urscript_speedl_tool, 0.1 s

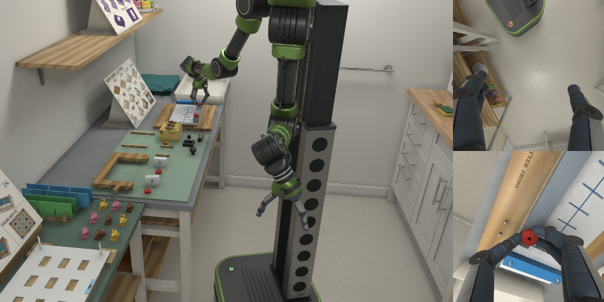R -127 865 2259, -2 100 -1, -85 -3 -52, 16, tips 0 -18 144, 12 14 146, -12 17 146. L 195 781 1068, -1 100 6, 88 4 -47, 126, tips 0 75 145, 12 -74 147, -12 -74 147. Base. Camera 949, 1 46 89, 100 -3 0

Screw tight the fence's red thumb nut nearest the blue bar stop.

speedl(in_tool([0.000, 0.000, 0.000, 0.00, -0.04, 1.53]), a=5) # right
rq_move(252) # right
set_thumb([0.000, 0.000, 0.000]) # right
set_index([0.000, 0.000, 0.000]) # right
set_middle([0.000, 0.000, 0.000]) # right
speedl(in_tool([0.000, 0.000, 0.000, 0.00, 0.00, 0.00]), a=5) # left
rq_move(0) # left
set_thumb([0.000, 0.000, 0.000]) # left
set_index([0.000, 0.000, 0.000]) # left
set_middle([0.000, 0.000, 0.000]) # left
set_base([0.000, 0.000, 0.00])
